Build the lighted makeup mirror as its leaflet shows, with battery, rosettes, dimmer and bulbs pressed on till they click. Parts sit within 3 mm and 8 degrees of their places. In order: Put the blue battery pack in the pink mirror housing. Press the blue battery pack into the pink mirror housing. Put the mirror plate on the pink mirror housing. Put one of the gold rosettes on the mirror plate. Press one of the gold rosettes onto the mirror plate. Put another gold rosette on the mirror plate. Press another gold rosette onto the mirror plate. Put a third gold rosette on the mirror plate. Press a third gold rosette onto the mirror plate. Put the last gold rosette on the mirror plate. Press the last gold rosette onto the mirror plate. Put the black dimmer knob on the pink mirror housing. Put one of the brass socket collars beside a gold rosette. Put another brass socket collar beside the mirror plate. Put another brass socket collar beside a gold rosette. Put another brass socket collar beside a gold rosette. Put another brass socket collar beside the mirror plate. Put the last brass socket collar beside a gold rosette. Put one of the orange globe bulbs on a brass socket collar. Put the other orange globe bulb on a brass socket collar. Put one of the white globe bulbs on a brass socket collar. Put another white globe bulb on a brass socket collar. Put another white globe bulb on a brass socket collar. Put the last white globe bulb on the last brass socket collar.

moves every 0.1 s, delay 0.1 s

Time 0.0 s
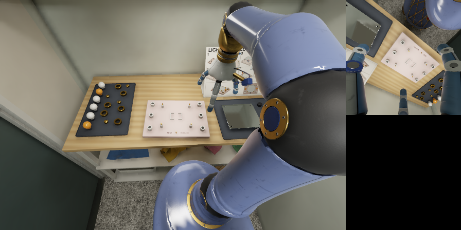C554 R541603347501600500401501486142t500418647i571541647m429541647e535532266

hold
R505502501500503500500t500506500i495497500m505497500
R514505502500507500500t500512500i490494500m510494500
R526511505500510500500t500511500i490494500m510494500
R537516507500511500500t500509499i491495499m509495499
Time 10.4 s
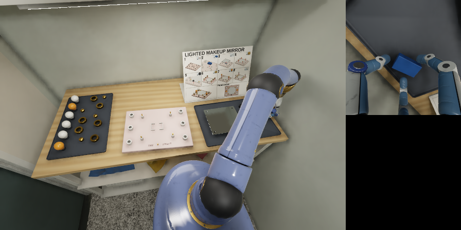C554 R631673376500600499438501579062t500461647i533520646m466520646e570582330

hold
hold
Rt500505500i496497500m504497500
hold
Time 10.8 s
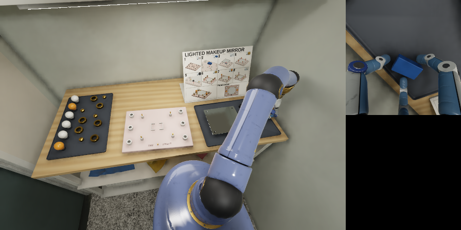C554 R631674376500600499438501579061t500461647i533520646m467520646e570582330

Rt500505500
Rt500505500i496498500m504498500
Rt500505500i496498500m504498500
Rt500505500i496498500m504498500
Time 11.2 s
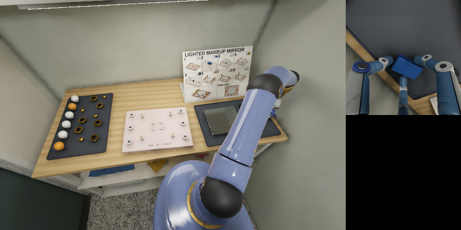C554 R631674376500600499438501579049t500468646i528516646m471516646e570582330

Rt500505500i496498500m504498500
Rt500505500i496498500m504498500
Rt500505500i496498500m504498500
Rt500504499i495497499m505497499
Rt500513495i484490493m516490493
Rt500521490i474484485m527484485
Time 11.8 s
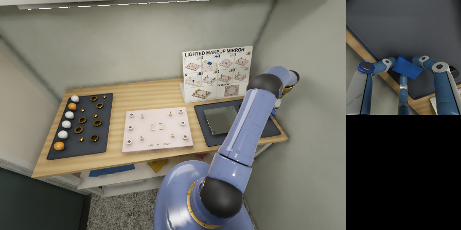C554 R631674376500600499438501579037t500475647i524514647m476514647e570582330

Rt500524488i471483482m530483482
hold
R500497500
R500492500t500522489i471485483
R500487500
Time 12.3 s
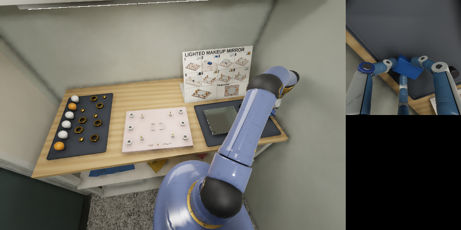C554 R631673376500600499438501579035t500476646i523513646m477513646e570582330

R500483500
R500485500
R500492500
hold
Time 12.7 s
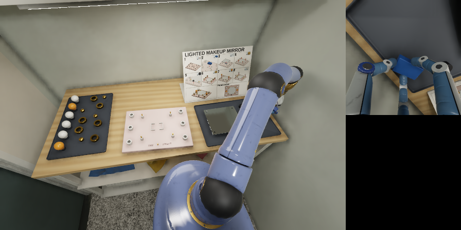C554 R631667376500600499438501579035t500477646i523513646m477513646e570579329

hold
hold
R491497499500497500500
R481494497500495500500
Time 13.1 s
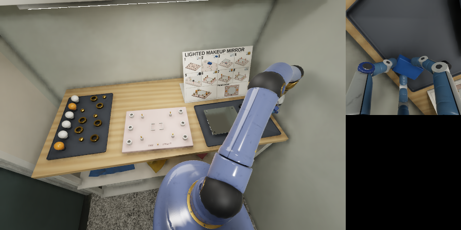C554 R630667376500600499438501579035t500477646i523513646m477513646e570579329

R468489495500493500500
R459486493500492500500
R452484492500492500500e464467490
R449483492499492500500
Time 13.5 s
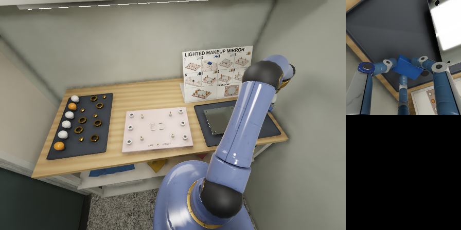C554 R616663374500600500430500572035t500477646i523513646m477513646e561569326

R448484492499491500500
R448485492499490500500
R447488492499489501500
R446490492499489501500
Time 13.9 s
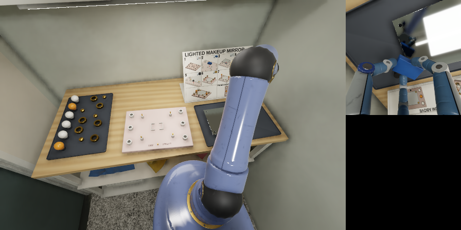C554 R594656371501600500421501561035t500477646i523513646m477513646e546556320

R447493492499489501500
R446496491499489500500
R447498492499489500500e476487483
R446499492499489501500
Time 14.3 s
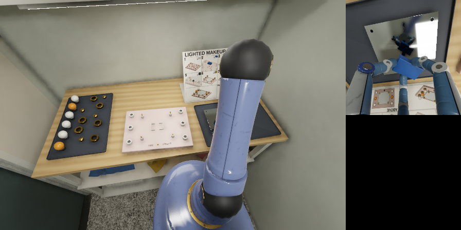C554 R571654368501600499412501548035t500477646i523513646m477513646e536547311

R446499492499489501500
R447499491500489501500
R447499491500489501500
R447500492500489500500i471485483m529485482
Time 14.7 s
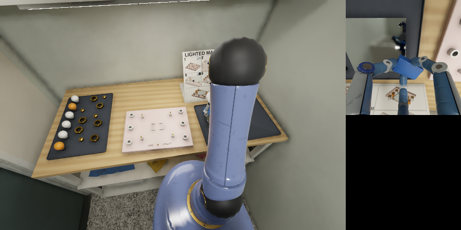C554 R548654364501600500405501533035t500477646i523513646m477513646e528543303

R446501492499489500500
R446501491499489501500
R446502491500489501500
R447502492500490501500
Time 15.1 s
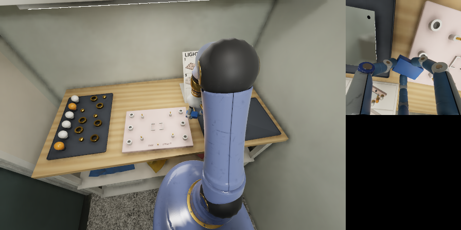C554 R525654361501600499401501517035t500477646i523513646m477513646e522541298

R447504492499490501500e481502496
R447505492499491501500
R447506491500492500500
R449506492500492500500
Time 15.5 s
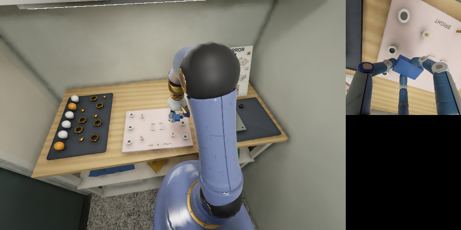C554 R503656358501600499400501503035t500477646i523513646m477513646e514541296

R450509492500492501500
R456513493500493501500
R472517495500495501500
R488518498
